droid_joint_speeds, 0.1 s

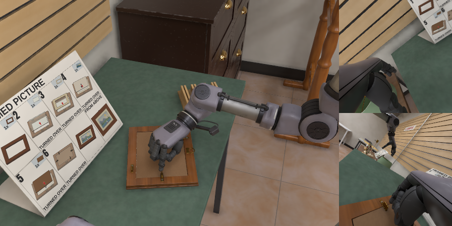R joints 9 -5 88 52 -68 -69, 513 -60 899, 21 39 -90, 44 78 44, 0, tips 21 44 80, 20 48 125, 5 43 74, -11 40 66, -27 38 60. L joints 22 23 85 23 -70 -2, 592 425 989, 0 0 -100, -100 0 0, 96, tips 15 12 123, 26 -105 124, 5 -106 125, -16 -106 122, -40 -102 103. Torso joints 582. Camera 247 604 1667, 26 -74 -62, -94 -33 -1

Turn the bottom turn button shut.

[0.28, -0.08, -0.35, -0.19, 0.15, 0.12, 1.00, 0.000, 0.000, 0.000, 0.000, 0.000, 0.000, 0.000, 0.000, 0.000, 0.000, 0.000, 0.000, 0.000, 0.000, 0.000, 0.01, 0.00, -0.01, 0.00, 0.00, 0.00, 0.00, 0.000, 0.000, 0.000, 0.000, 0.000, 0.000, 0.000, 0.000, 0.000, 0.000, 0.000, 0.000, 0.000, 0.000, 0.000, 0.000]
